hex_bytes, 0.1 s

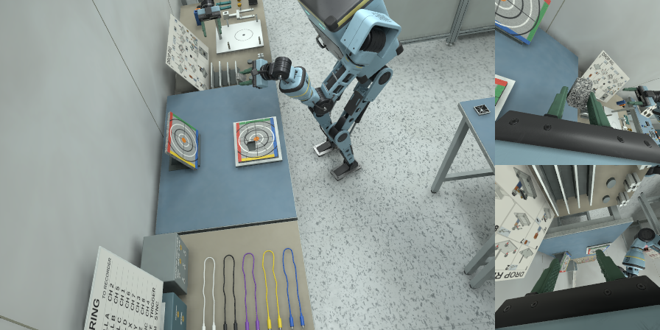R -349 1134 1658, 8 60 -79, 99 1 11, 68. L -189 1108 1264, -83 43 34, 7 -53 85, 36. Base. Camera 2158, -12 80 58, 99 15 0

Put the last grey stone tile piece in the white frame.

6E58428AC78D7787BA62D7FD87D7F468276A697C2A800800800
